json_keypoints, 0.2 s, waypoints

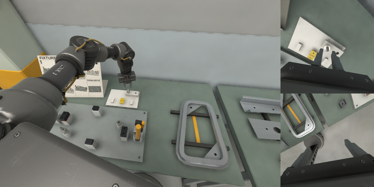R 343 -456 401, 0 0 -100, 0 -100 0, 110. L 637 334 90, 0 0 -100, 59 -81 0, 28. Base. Head 22 50. Camera 121 29 722, 60 24 -76, 38 -93 0
{"right": {"points": [342.8, -456.4, 521.3, 342.9, -391.3, 401.3, 342.9, -521.3, 401.2]}, "left": {"points": [637.1, 333.9, 209.7, 651.3, 314.8, 89.7, 623.2, 353.3, 89.7]}, "base": [0.0, 0.0, 0.000], "head": [0.386, 0.871]}

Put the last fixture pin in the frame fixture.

{"right": {"points": [343.2, -456.4, 521.2, 343.2, -391.4, 401.2, 343.2, -521.4, 401.2]}, "left": {"points": [638.0, 334.3, 190.6, 651.6, 314.8, 70.5, 623.2, 353.1, 70.6]}, "base": [0.1, 0.0, -0.001], "head": [0.384, 0.871]}
